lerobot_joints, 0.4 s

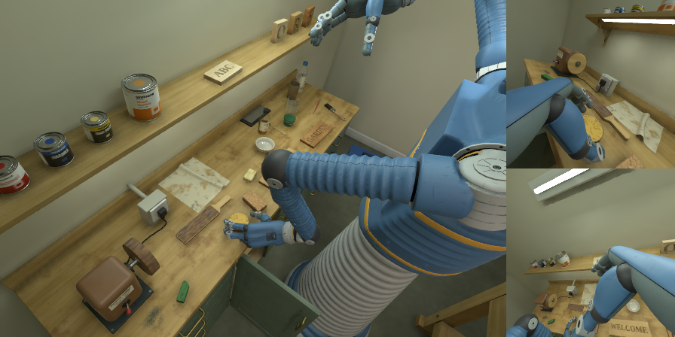R joints 137 57 73 132 92 46 -74, 514 -50 1658, -3 73 -68, 99 -5 -10, 154, tips 26 -17 196, 37 167 199, 7 168 200, -22 168 194. L joints 71 11 16 100 12 97 55, 568 298 950, 77 -24 -59, -37 -92 -11, 108, tips 26 -8 198, 42 -142 200, 11 -142 199, -18 -65 106. Torso joints 631. Camera 253 860 2016, 32 -59 -74, -81 -58 12
{"right_j1.pos": 137.4, "right_j2.pos": 56.9, "right_j3.pos": 73.2, "right_j4.pos": 132.5, "right_j5.pos": 92.5, "right_j6.pos": 46.2, "right_j7.pos": -73.6, "right_grip.pos": 100, "right_thumb_x.pos": 26.3, "right_thumb_y.pos": -17.2, "right_thumb_z.pos": 196.4, "right_index_x.pos": 37.1, "right_index_y.pos": 167.0, "right_index_z.pos": 198.5, "right_middle_x.pos": 7.0, "right_middle_y.pos": 167.8, "right_middle_z.pos": 199.6, "right_ring_x.pos": -22.1, "right_ring_y.pos": 168.4, "right_ring_z.pos": 193.7, "left_j1.pos": 71.2, "left_j2.pos": 10.5, "left_j3.pos": 16.1, "left_j4.pos": 100.3, "left_j5.pos": 12.5, "left_j6.pos": 96.7, "left_j7.pos": 55.1, "left_grip.pos": 70, "left_thumb_x.pos": 26.4, "left_thumb_y.pos": -7.9, "left_thumb_z.pos": 197.7, "left_index_x.pos": 41.8, "left_index_y.pos": -141.6, "left_index_z.pos": 199.9, "left_middle_x.pos": 11.3, "left_middle_y.pos": -142.0, "left_middle_z.pos": 199.4, "left_ring_x.pos": -18.3, "left_ring_y.pos": -64.6, "left_ring_z.pos": 106.4, "t1.pos": 630.6}

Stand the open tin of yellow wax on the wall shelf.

{"right_j1.pos": 137.4, "right_j2.pos": 56.9, "right_j3.pos": 73.2, "right_j4.pos": 132.5, "right_j5.pos": 92.5, "right_j6.pos": 46.2, "right_j7.pos": -73.6, "right_grip.pos": 100, "right_thumb_x.pos": 26.3, "right_thumb_y.pos": -17.2, "right_thumb_z.pos": 196.4, "right_index_x.pos": 37.1, "right_index_y.pos": 167.0, "right_index_z.pos": 198.5, "right_middle_x.pos": 7.0, "right_middle_y.pos": 167.8, "right_middle_z.pos": 199.6, "right_ring_x.pos": -22.1, "right_ring_y.pos": 168.4, "right_ring_z.pos": 193.7, "left_j1.pos": 69.9, "left_j2.pos": 10.1, "left_j3.pos": 16.2, "left_j4.pos": 97.8, "left_j5.pos": 12.5, "left_j6.pos": 95.5, "left_j7.pos": 54.8, "left_grip.pos": 70, "left_thumb_x.pos": 26.3, "left_thumb_y.pos": -7.5, "left_thumb_z.pos": 198.0, "left_index_x.pos": 42.0, "left_index_y.pos": -141.2, "left_index_z.pos": 199.9, "left_middle_x.pos": 11.3, "left_middle_y.pos": -141.8, "left_middle_z.pos": 199.4, "left_ring_x.pos": -18.3, "left_ring_y.pos": -64.4, "left_ring_z.pos": 106.1, "t1.pos": 630.6}
